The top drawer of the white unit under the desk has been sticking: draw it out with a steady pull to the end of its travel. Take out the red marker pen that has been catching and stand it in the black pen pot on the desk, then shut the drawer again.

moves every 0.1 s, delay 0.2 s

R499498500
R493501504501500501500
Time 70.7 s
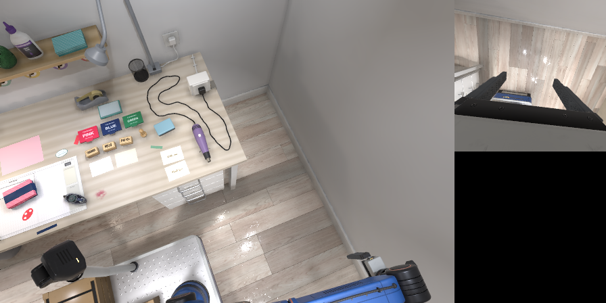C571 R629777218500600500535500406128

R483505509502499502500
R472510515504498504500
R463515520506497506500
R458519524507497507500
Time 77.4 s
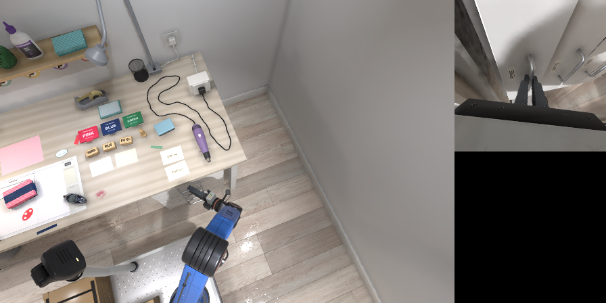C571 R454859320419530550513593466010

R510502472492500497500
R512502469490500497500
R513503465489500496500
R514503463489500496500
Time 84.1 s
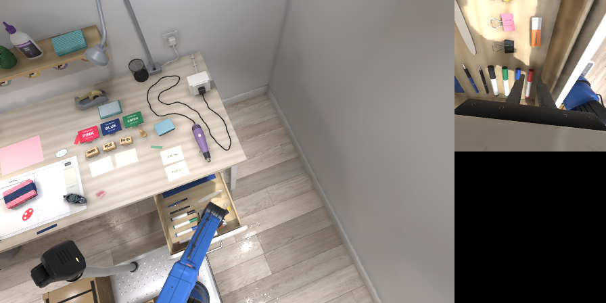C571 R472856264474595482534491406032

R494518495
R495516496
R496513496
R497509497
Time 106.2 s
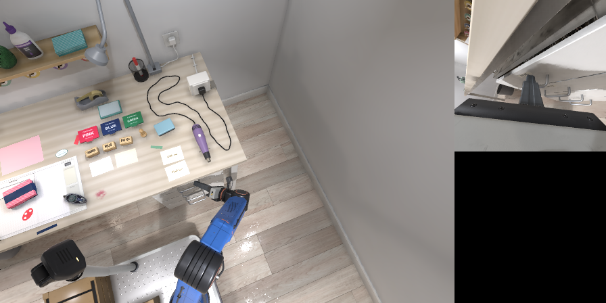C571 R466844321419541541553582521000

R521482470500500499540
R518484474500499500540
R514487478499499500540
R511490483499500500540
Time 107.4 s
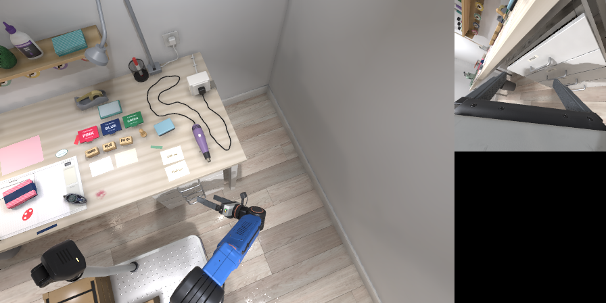C571 R479835304419542541553582521128

hold
hold
hold
hold
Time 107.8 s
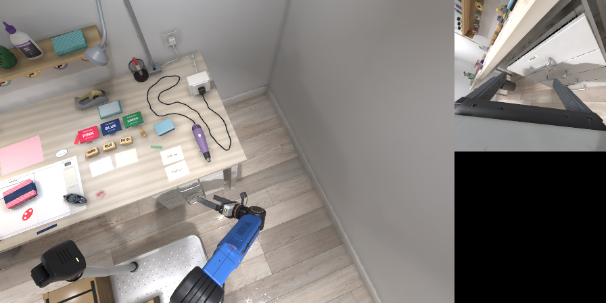C571 R479835304419542541553582521128

hold
hold
hold
hold
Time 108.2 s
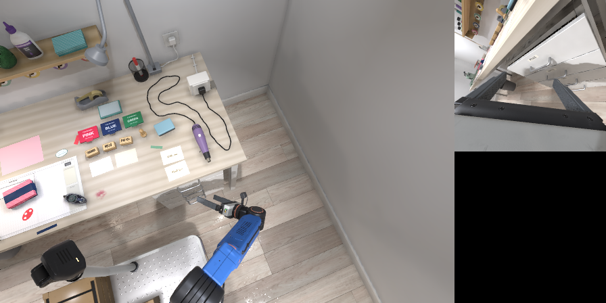C571 R479835304419542541553582521128

done
